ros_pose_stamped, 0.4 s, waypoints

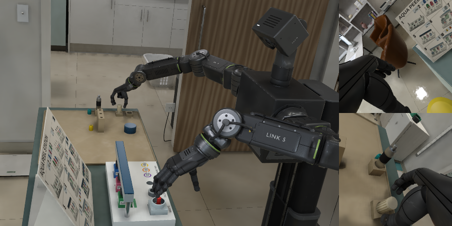R 462 -709 62, 0 0 -100, 77 -64 0, 47, tips 12 10 104, 20 69 105, 6 69 105, -9 33 56, -18 33 50. L 453 342 290, 0 0 -100, -100 0 0, 81, tips 13 10 103, 18 -89 104, 3 -90 105, -11 -90 102, -24 -88 86. Base. Camera 709 1143 836, -24 -89 -39, -97 21 11
right_pose: {position: {x: 0.4619, y: -0.7087, z: 0.0624}, orientation: {x: 0.906, y: 0.423, z: 0.001, w: 0.000}}
right_gripper: {position: 0.0467}
right_thumb: {thumb_x: 0.0123, thumb_y: 0.0095, thumb_z: 0.1040}
right_index: {index_x: 0.0204, index_y: 0.0686, index_z: 0.1053}
right_middle: {middle_x: 0.0056, middle_y: 0.0690, middle_z: 0.1054}
right_ring: {ring_x: -0.0087, ring_y: 0.0334, ring_z: 0.0556}
right_little: {little_x: -0.0183, little_y: 0.0327, little_z: 0.0496}
left_pose: {position: {x: 0.4534, y: 0.3423, z: 0.2900}, orientation: {x: 0.707, y: -0.707, z: -0.001, w: 0.001}}
left_gripper: {position: 0.0806}
left_thumb: {thumb_x: 0.0126, thumb_y: 0.0103, thumb_z: 0.1033}
left_index: {index_x: 0.0177, index_y: -0.0890, index_z: 0.1043}
left_middle: {middle_x: 0.0033, middle_y: -0.0895, middle_z: 0.1053}
left_ring: {ring_x: -0.0106, ring_y: -0.0901, ring_z: 0.1021}
left_little: {little_x: -0.0236, little_y: -0.0879, little_z: 0.0857}
base: {forward: 0.0000, left: 0.0000, turn_left: 0.000}

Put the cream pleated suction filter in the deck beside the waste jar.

right_pose: {position: {x: 0.4619, y: -0.7087, z: 0.0604}, orientation: {x: 0.904, y: 0.427, z: 0.000, w: 0.000}}
right_gripper: {position: 0.0320}
right_thumb: {thumb_x: 0.0123, thumb_y: 0.0185, thumb_z: 0.1040}
right_index: {index_x: 0.0204, index_y: 0.0596, index_z: 0.1053}
right_middle: {middle_x: 0.0056, middle_y: 0.0600, middle_z: 0.1054}
right_ring: {ring_x: -0.0087, ring_y: 0.0340, ring_z: 0.0548}
right_little: {little_x: -0.0180, little_y: 0.0327, little_z: 0.0488}
left_pose: {position: {x: 0.4528, y: 0.3429, z: 0.2896}, orientation: {x: 0.707, y: -0.707, z: 0.000, w: 0.001}}
base: {forward: 0.0000, left: 0.0001, turn_left: 0.001}
